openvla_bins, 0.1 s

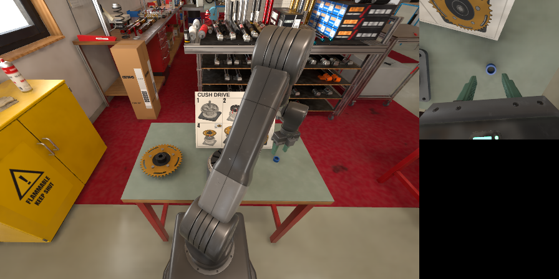R 340 55 814, 0 71 70, 95 -21 21, 53. Base. Head 0 45. Camera 693, 0 -71 -71

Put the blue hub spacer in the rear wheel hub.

128 132 133 128 128 128 122 128 128 128 128 128
